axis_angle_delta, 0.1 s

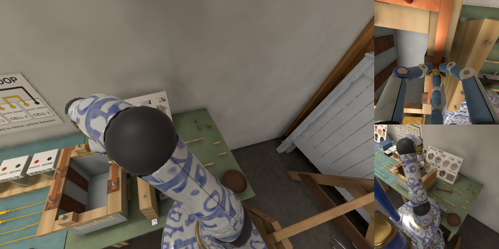R 408 322 227, 0 0 -100, -37 -93 0, 16, tips 0 -16 146, 12 7 147, -15 9 147. Base. Camera 16 128 773, 64 -19 -74, -29 -96 0

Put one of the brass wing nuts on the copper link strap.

position: -0.1 0.0 0.0; rotation: 0.00 0.00 1.00 29.0; gripper: 3.7; thumb: 0.0 -1.5 0.1; index: 1.2 0.7 0.0; middle: -1.1 0.6 0.0
base: 0.0 0.0 0.0
